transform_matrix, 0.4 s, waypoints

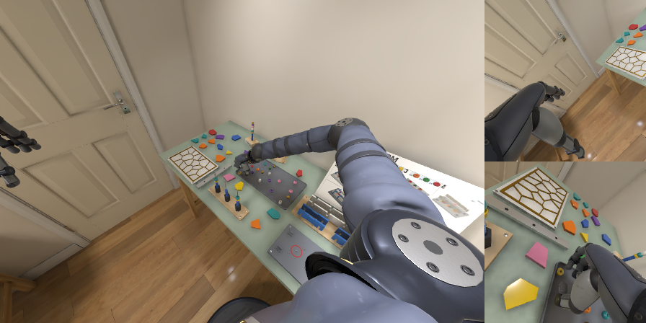R 618 -337 40, -1 0 -100, 100 10 -1, 14, tips 17 26 106, 17 68 108, 7 44 74, -10 40 66, -22 39 60. L 549 216 439, 0 0 -100, -100 0 0, 96, tips 15 12 123, 21 -106 124, 4 -106 125, -13 -107 122, -28 -104 102. Base. Head -31 44. Camera 122 -42 661, 62 -37 -69, -51 -86 0
right matrix: -0.099 0.995 -0.007 0.618 0.995 0.099 -0.001 -0.337 0.000 -0.007 -1.000 0.040; gripper: 0.014; thumb: 0.017 0.026 0.106; index: 0.017 0.068 0.108; middle: 0.007 0.044 0.074; ring: -0.010 0.040 0.066; little: -0.022 0.039 0.060
left matrix: 0.001 -1.000 -0.001 0.549 -1.000 -0.001 0.000 0.216 0.000 0.001 -1.000 0.439; gripper: 0.096; thumb: 0.015 0.012 0.123; index: 0.021 -0.106 0.124; middle: 0.004 -0.106 0.125; ring: -0.013 -0.107 0.122; little: -0.028 -0.104 0.102
base: 0.000 0.000 0.000
head: -0.538 0.759

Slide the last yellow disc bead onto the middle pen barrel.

right matrix: -0.085 0.996 0.000 0.621 0.996 0.085 -0.005 -0.338 -0.005 -0.001 -1.000 0.032; thumb: 0.017 0.026 0.107; ring: -0.010 0.040 0.065; little: -0.021 0.039 0.060
head: -0.535 0.760
